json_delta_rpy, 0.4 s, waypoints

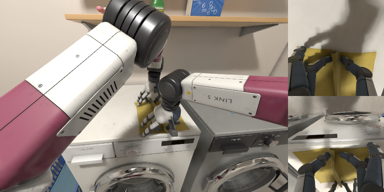R 609 211 867, 18 19 -97, -73 69 -1, 23, tips 0 -24 144, 23 85 141, 0 17 144, -23 85 142. L 760 374 867, 12 12 -98, 73 -69 1, 16, tips 0 20 144, 23 -82 143, 0 -14 144, -23 -83 142. Camera 289 56 1210, 68 55 -48, 63 -78 0

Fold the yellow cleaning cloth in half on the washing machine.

{"right": {"position": {"x": -3.3, "y": 3.6, "z": -3.8}, "rotation": {"roll": 0.2, "pitch": 0.5, "yaw": 0.1}, "grip": 0.10, "thumb": {"thumb_x": 0.0, "thumb_y": 6.7, "thumb_z": 0.2}, "index": {"index_x": 0.0, "index_y": -2.8, "index_z": 1.5}, "middle": {"middle_x": 0.0, "middle_y": -3.6, "middle_z": 0.0}, "ring": {"ring_x": 0.0, "ring_y": -2.0, "ring_z": 1.0}}, "left": {"position": {"x": -1.1, "y": 3.0, "z": -3.0}, "rotation": {"roll": 0.0, "pitch": 0.1, "yaw": 0.0}, "grip": 0.07, "thumb": {"thumb_x": 0.0, "thumb_y": -4.6, "thumb_z": 0.0}, "index": {"index_x": 0.0, "index_y": -0.5, "index_z": 0.0}, "middle": {"middle_x": 0.0, "middle_y": 2.9, "middle_z": 0.0}, "ring": {"ring_x": 0.0, "ring_y": 0.5, "ring_z": 0.6}}}
